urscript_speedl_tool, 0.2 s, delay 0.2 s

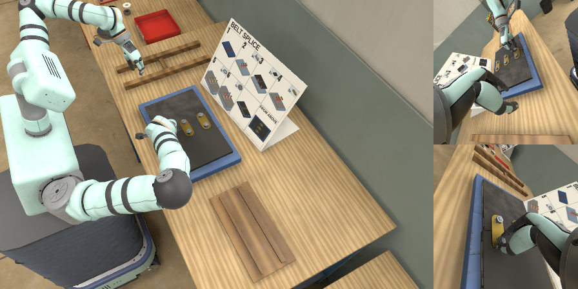R -162 980 682, -1 100 0, 20 0 98, 4, tips 12 28 104, 13 52 105, 6 37 55. L -301 888 926, 0 100 -1, -78 1 62, 17, tips 13 -19 104, 13 -61 105, 5 -37 62. Base. Camera 1887, 0 83 55, 100 0 0

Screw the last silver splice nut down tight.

speedl(in_tool([-0.002, 0.001, -0.002, -0.01, 0.00, 0.60]), a=5) # right
rq_move(255) # right
set_thumb([0.000, 0.000, 0.000]) # right
set_index([0.000, 0.000, 0.000]) # right
set_middle([0.000, 0.000, 0.000]) # right
speedl(in_tool([0.000, 0.000, 0.000, 0.00, 0.00, 0.00]), a=5) # left
rq_move(200) # left
set_thumb([0.000, 0.000, 0.000]) # left
set_index([0.000, 0.000, 0.000]) # left
set_middle([0.000, 0.000, 0.000]) # left
set_base([0.000, 0.000, 0.00])
